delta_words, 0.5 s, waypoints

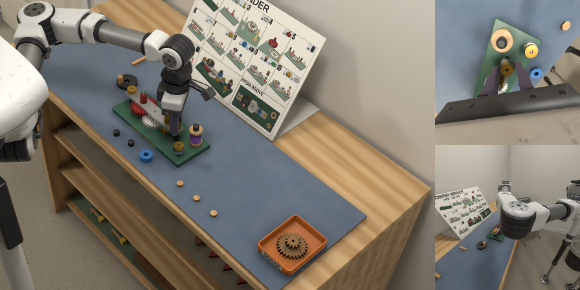R -44 1154 1179, 0 100 0, -18 0 -98, 33. Base. Camera 1235, 4 72 69, 100 -5 0

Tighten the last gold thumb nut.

R up 20 away 1 ccw 14
